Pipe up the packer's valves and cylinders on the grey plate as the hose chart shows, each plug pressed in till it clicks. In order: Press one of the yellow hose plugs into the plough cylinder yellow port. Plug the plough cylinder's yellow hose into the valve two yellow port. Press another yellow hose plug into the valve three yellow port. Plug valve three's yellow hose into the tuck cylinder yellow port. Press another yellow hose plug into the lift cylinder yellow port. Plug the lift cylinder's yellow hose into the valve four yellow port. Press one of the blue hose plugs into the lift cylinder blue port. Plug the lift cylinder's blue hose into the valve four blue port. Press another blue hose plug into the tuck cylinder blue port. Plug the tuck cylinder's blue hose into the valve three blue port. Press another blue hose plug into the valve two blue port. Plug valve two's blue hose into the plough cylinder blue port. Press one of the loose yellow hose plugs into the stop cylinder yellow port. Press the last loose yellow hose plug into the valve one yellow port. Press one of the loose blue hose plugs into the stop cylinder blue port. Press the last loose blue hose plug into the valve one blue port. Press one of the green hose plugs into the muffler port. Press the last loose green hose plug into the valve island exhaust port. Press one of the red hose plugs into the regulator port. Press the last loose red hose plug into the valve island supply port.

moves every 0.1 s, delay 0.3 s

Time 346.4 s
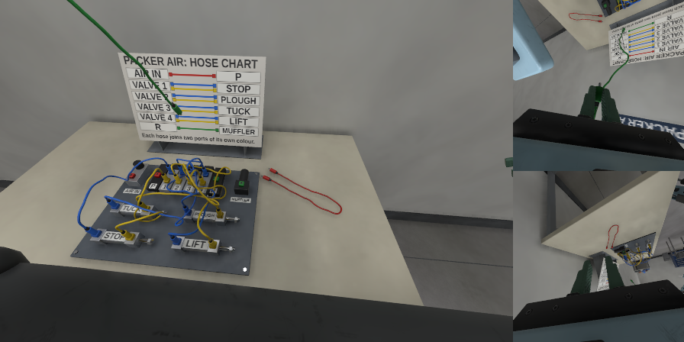C550 R635570315433567532457500409025e646544226 L435457296554564554429500571012e379494263 E505550

hold
hold
hold
hold
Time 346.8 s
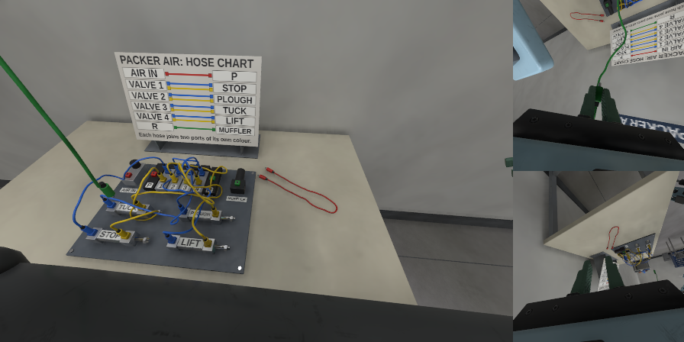C550 R635570315433567532457500409025e645544226 L435457296554564554429500571012e378494263 E505550

hold
hold
hold
hold
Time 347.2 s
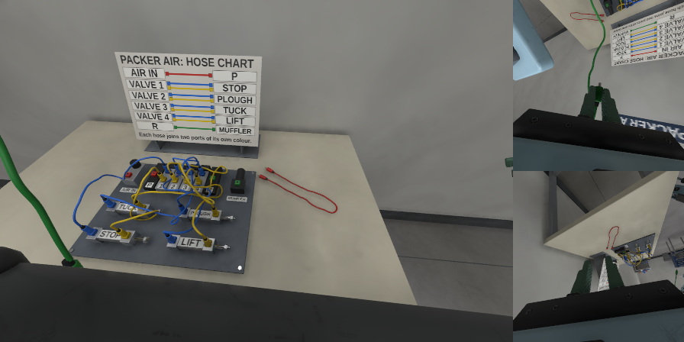C550 R635570315433567532457500410025e645544226 L435457296554564554429500571012e379494263 E505550

hold
hold
hold
hold
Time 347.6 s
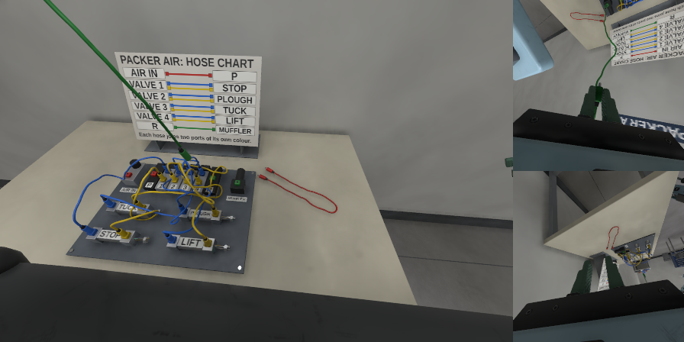C550 R635570315433567532457500410025e645544226 L435457296554564554429500571012e378494264 E505550

hold
hold
hold
hold
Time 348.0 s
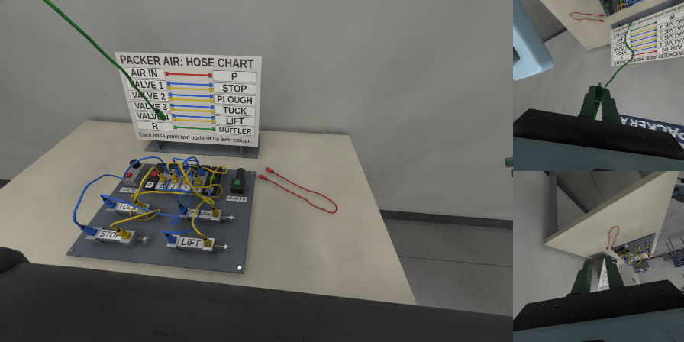C550 R635570315433567532457500410025e645544226 L435457296554564554429500571012e378494264 E505550

hold
hold
hold
hold
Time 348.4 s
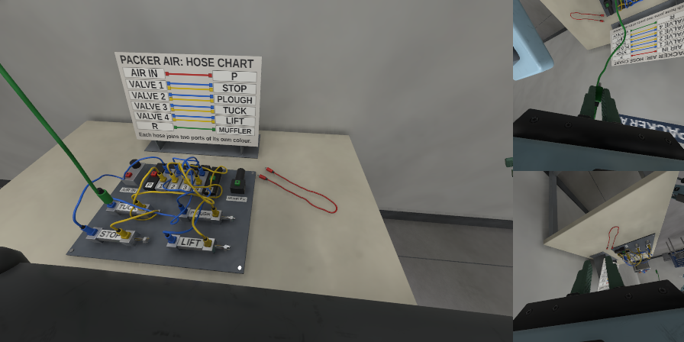C550 R635570315433567532457500410025e645544226 L435457296554564554429500571012e378494264 E505550

hold
hold
hold
hold
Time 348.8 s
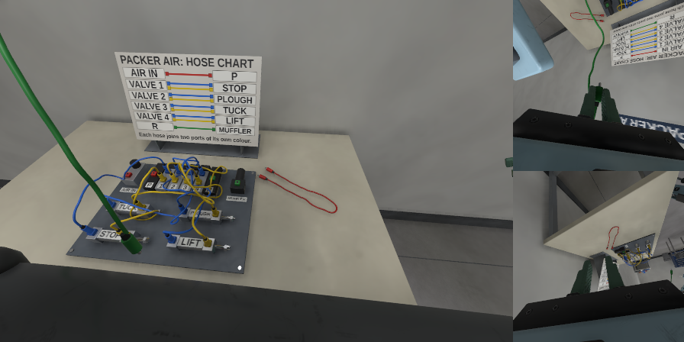C550 R635570315433567532457500410025e645544226 L435457296554564554429500571012e378494264 E505550

hold
hold
hold
hold
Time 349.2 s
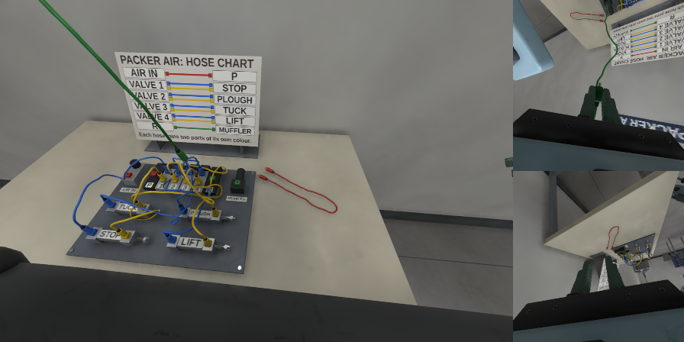C550 R635570315433567532457500410025e645544226 L435457296554564554429500571012e378494264 E505550

hold
hold
hold
L509500500
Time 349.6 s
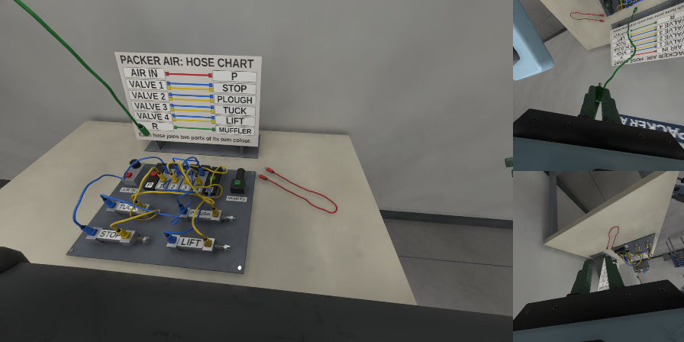C550 R635570315433567532457500410025e645544226 L435457296554564554429500571012e378494264 E505550

L520500501
L532500502500501500500
L541500503500503500500e519492517
L548500502500505500500
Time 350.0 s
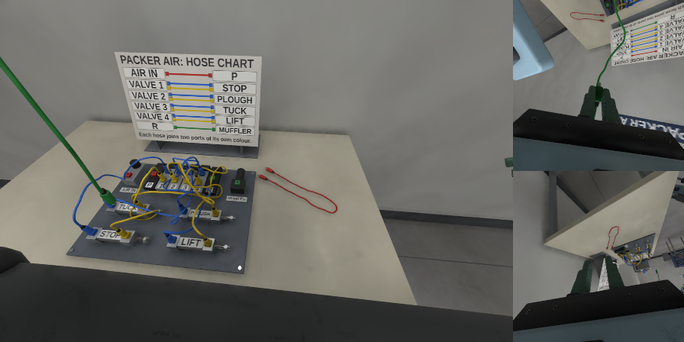C550 R635570315433567532457500410025e645544226 L436457296554564554429500571012e379494264 E505550

L552501502500507500500
L554501500500510499500
L555500500500511499500
L554499501500512499500e529491514
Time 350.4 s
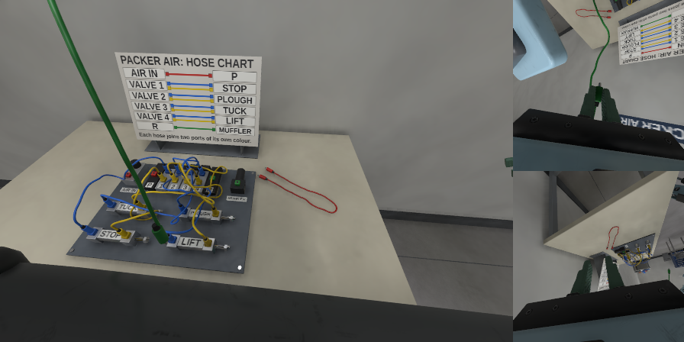C550 R635570315433567532457500410025e645544226 L453457297556564552432499573012e387490270 E505550

L554499502500513500500e531492513
L554500501500514500500e534494514
L554500500501514499500e536495515
L554499500501515499500e538496513
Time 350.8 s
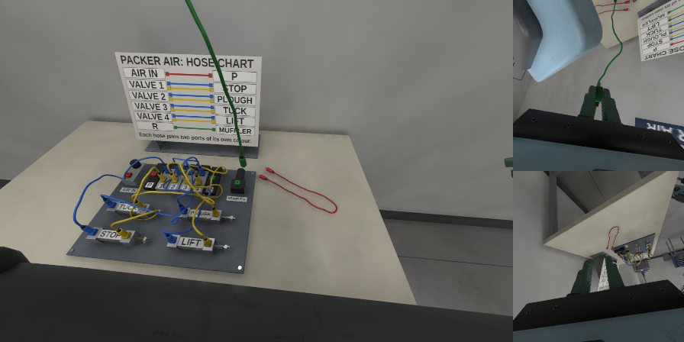C550 R635570315433567532457500410025e645544226 L480457298565564541447500585012e403485279 E505550

L554500500500515499500e540497512
L554502500500515499500e541499511
L553505500500515499500e542501510
L551512503500515500500e540506511
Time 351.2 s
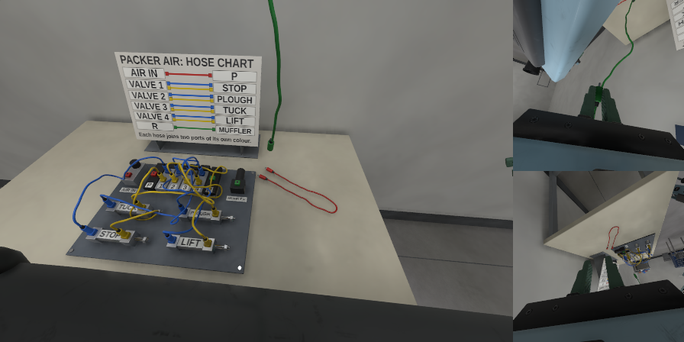C550 R635570315433567532457500410025e645544226 L501457298571564528464499593012e415483283 E505550

L548519506500514500500e537511513
L543527508500514499500e530517516
L536535509500513499500
L529540510500513500500
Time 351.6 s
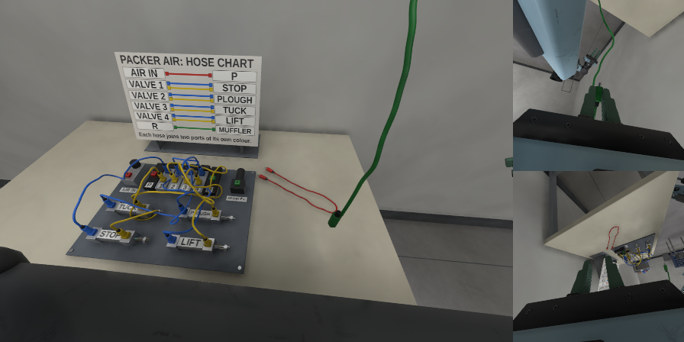C550 R635570315433567532457500410025e645544226 L524460299576565510487500599012e434484288 E505550

L525544510500512500500
L522546510500511500500
L520547510500510500500e508530516
L516548509500508500500e504529515
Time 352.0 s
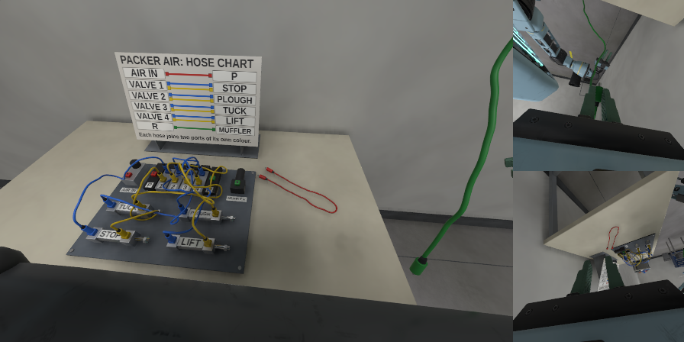C550 R635570315433567532457500410025e645544226 L541475302576564494507500600012e445494296 E505550

L513549506500507500500e502532515
L508545504e498528513
L505540503e492524510
L503534502500500500500
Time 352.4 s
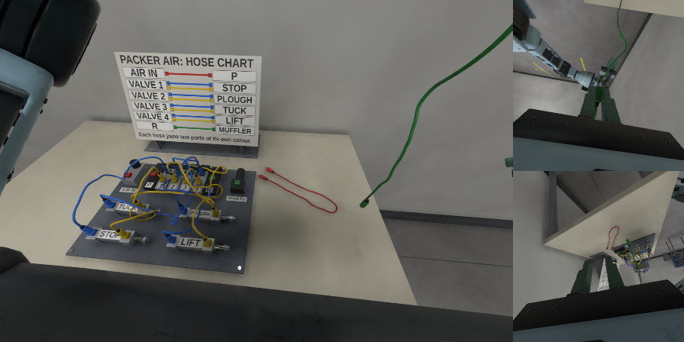C550 R635570315433567532457500410025e645544226 L551498307574564482524500597012e449511305 E505550

L501527500
L500522500
L500519500
L500515500
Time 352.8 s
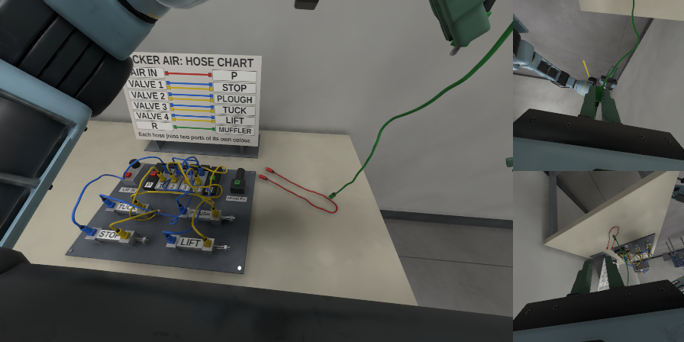C550 R635570315433567532457500410025e645544226 L553513308574564480526500597012e447518308 E505550

L500513500
L500511500
L500510500
hold
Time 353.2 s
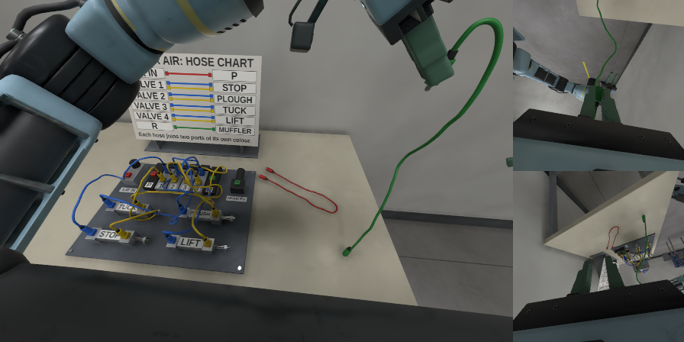C550 R635570315433567532457500410025e645544226 L553522308574564480526500597012e445524310 E505550

L500501500
L500500500
hold
hold
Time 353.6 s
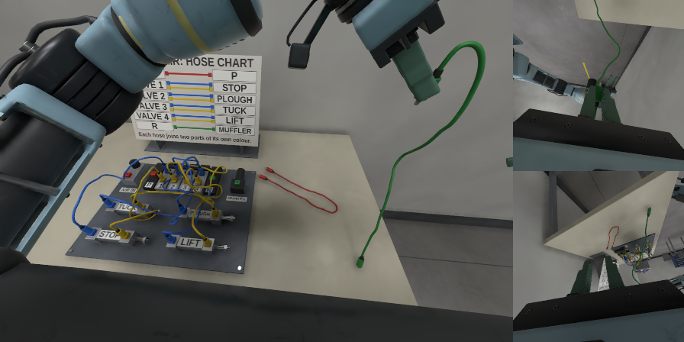C550 R635570315433567532457500410025e645544226 L553526308574564480526500597012e444526310 E505550

hold
hold
hold
hold
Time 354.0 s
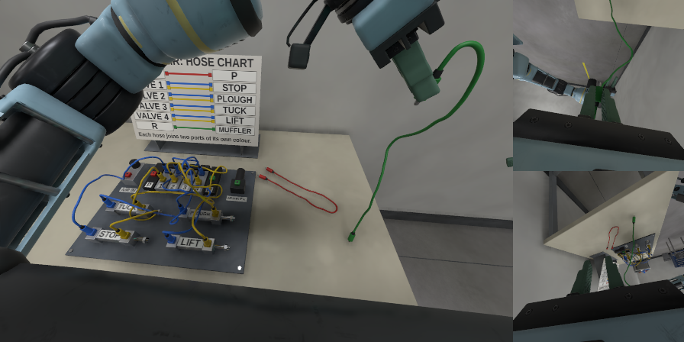C550 R635570315433567532457500410025e645544226 L553526308574564480526500597012e444526310 E505550

hold
hold
hold
hold
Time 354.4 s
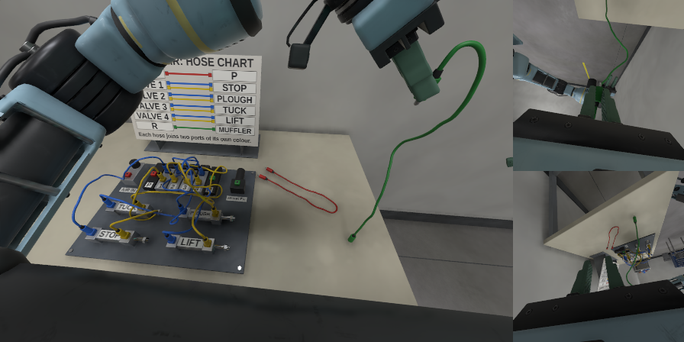C550 R635570315433567532457500410025e645544226 L553526308574564480526500597012e444526310 E505550

hold
hold
hold
hold
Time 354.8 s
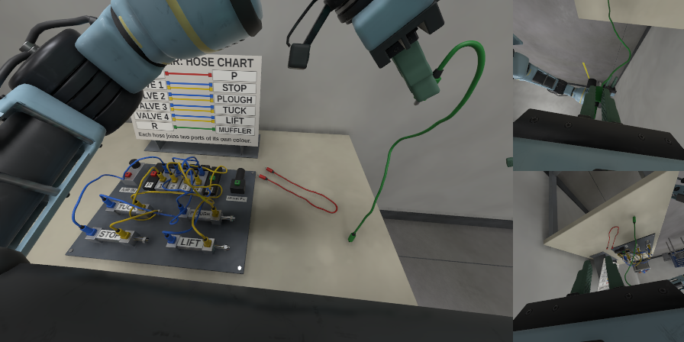C550 R635570315433567532457500410025e645544226 L553526308574564480526500597012e444526310 E505550

L494506503500501500500
L486513507500502500500
L476520511500503500500e478515504
L469525513500505501500
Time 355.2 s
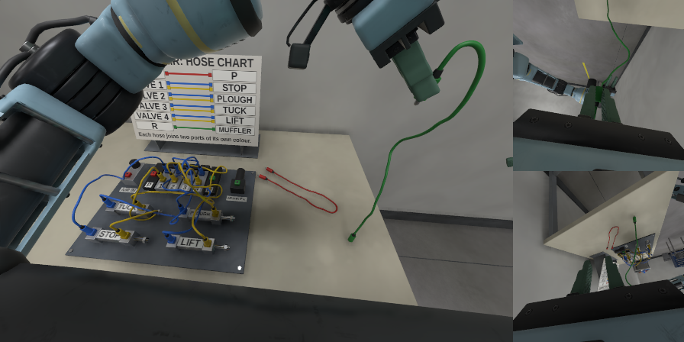C550 R635570315433567532457500410025e645544226 L553526308574564480526500597012e444526310 E505550

L464530515500507502500
L462533517500508502500
L461533518500509502500
L460533519500509502500e475522497
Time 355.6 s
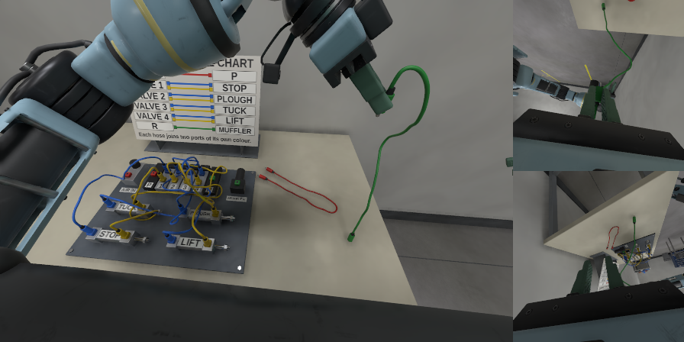C550 R635570315433567532457500410025e645544226 L544534312573565477530500595012e436533312 E505550

L460534520501510502500e477519496
L461533520501510502500e482517496
L462533522500511502500e486517496
L462532524500511502500e490513497
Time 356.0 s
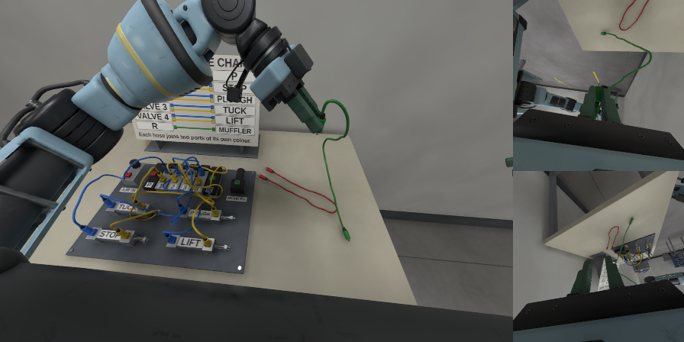C550 R635570315433567532457500410025e645544226 L526549320568566468542501591012e424545312 E505550

L462533524500510503500
L461531525501510502500
L462530525501510502500
L463530524501509502500
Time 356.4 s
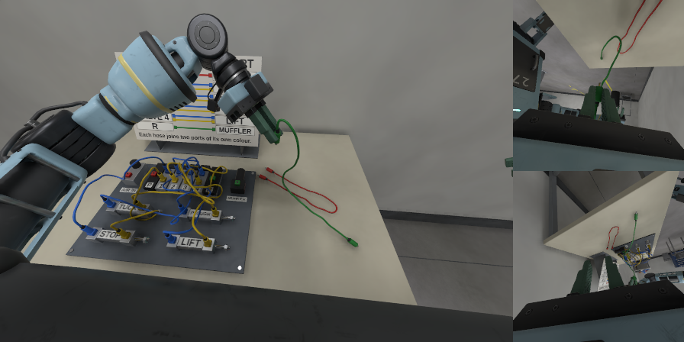C550 R635570315433567532457500410025e645544226 L509563330560568458557501582012e417552310 E505550

L463531524501509502500
L464533524501508502500e507500501
L469538520501507502500e508503501
L476543513501506502500e508509500
